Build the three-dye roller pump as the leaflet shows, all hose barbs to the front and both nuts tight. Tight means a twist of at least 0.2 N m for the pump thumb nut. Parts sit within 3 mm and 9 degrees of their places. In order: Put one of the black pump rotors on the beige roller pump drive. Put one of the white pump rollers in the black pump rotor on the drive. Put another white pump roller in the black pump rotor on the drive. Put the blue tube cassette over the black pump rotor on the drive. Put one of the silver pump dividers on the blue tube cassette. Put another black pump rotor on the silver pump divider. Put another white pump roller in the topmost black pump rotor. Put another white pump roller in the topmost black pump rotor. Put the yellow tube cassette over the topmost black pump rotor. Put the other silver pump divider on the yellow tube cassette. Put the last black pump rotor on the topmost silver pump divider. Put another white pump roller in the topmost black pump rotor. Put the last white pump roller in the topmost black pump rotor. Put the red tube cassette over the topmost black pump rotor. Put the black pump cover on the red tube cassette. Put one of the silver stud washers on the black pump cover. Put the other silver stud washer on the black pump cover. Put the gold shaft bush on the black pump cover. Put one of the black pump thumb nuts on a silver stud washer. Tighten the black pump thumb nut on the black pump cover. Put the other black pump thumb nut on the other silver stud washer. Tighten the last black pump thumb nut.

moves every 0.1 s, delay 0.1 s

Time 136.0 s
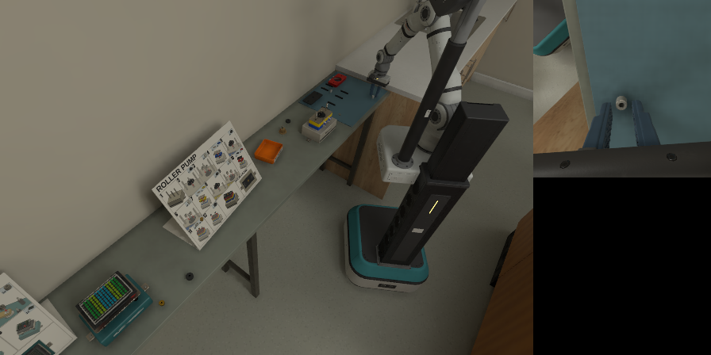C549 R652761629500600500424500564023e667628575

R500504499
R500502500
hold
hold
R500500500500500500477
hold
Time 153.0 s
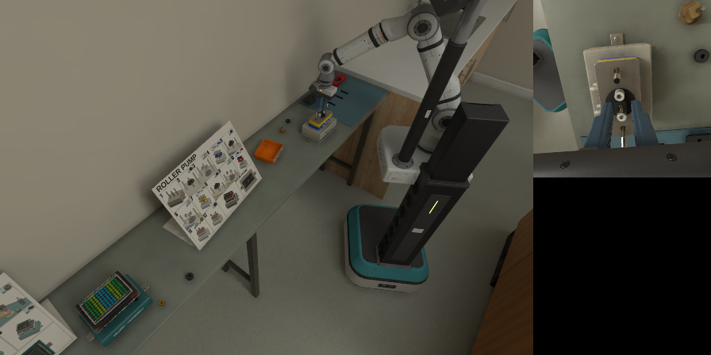C549 R565728558500600500423499564026e636618529

R520496555500500500540
R521502556500500500534
R520505556
R520508556
R521509555
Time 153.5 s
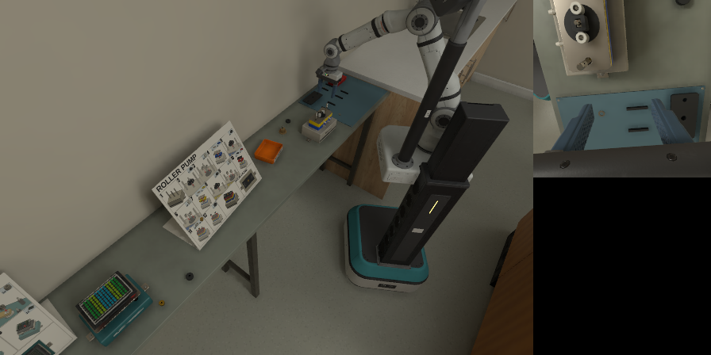C549 R575727586500600499423500564071e640618540

R521510555
R521511555
R521512555
R521513555
R520514554
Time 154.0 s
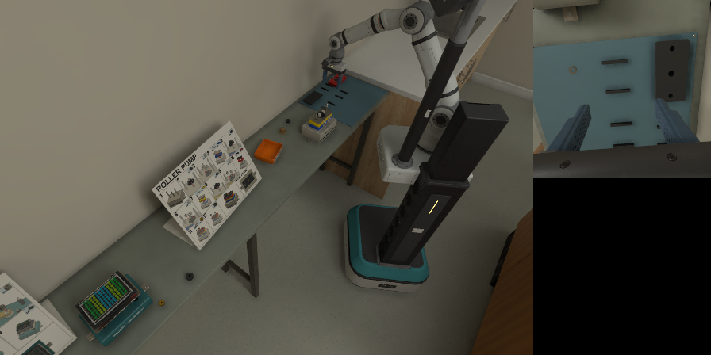C549 R586732614500600499423500564073e641625555

R520515554
R520515554
R520516554
R520518554
R520520552
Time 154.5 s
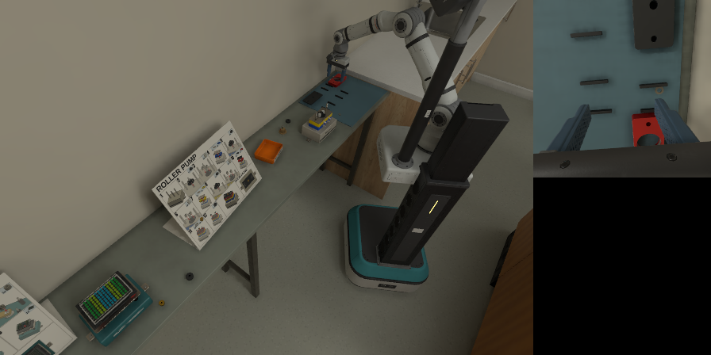C549 R596740641500600499423500564073e642636572

R519521550
R517521547
R515522540
R512521531
R508519521
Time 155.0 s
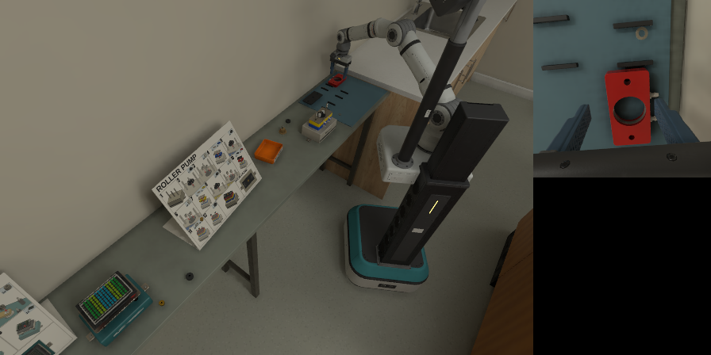C549 R605751665500600499423500564073e644654588

R504516512
R502510505
hold
hold
hold
hold
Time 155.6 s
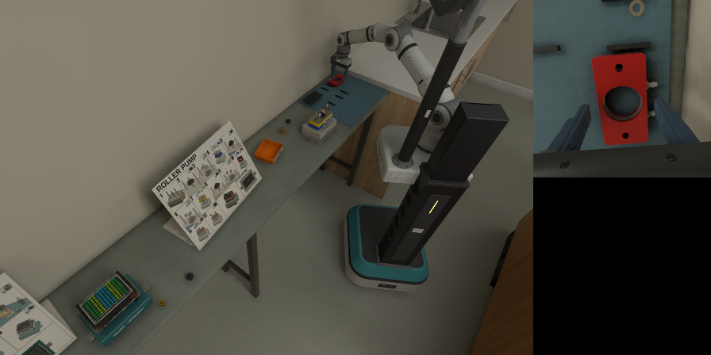C549 R607756669500600500423500564073e645661593

hold
R499505500
R499510500
R499512500
R500508500
R500506500
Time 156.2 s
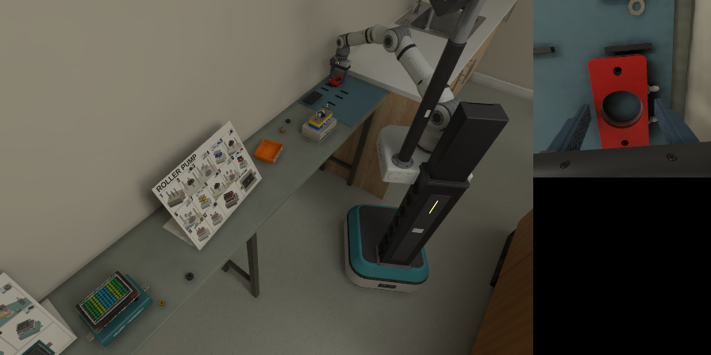C549 R607760669500600500423500564073e644663593

R500504500
R500503500
hold
R500500499500500499473
hold
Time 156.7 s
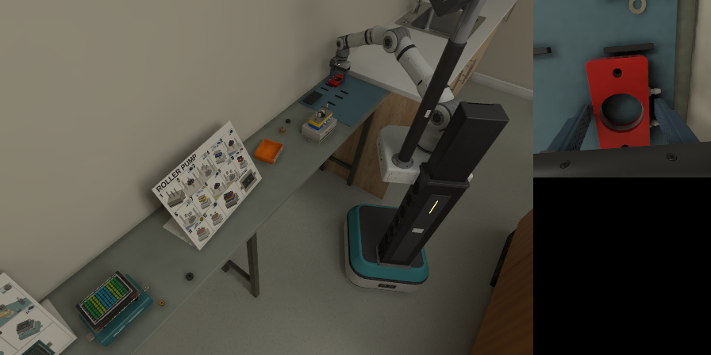C549 R607762669500600500423500564073e644664594

R500499500500500500500
hold
hold
hold
hold
hold
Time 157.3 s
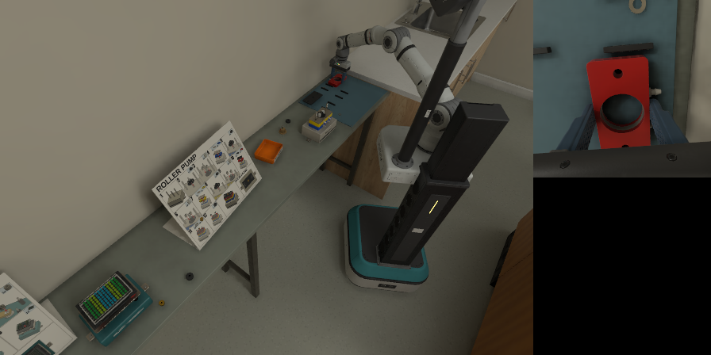C549 R607761669500600500423500564060e644664594

R499488497500498500500
R497476492500495500500
R492468478500486500500
R487470462500476500500
R483473452500468500500
R482475450500463500500
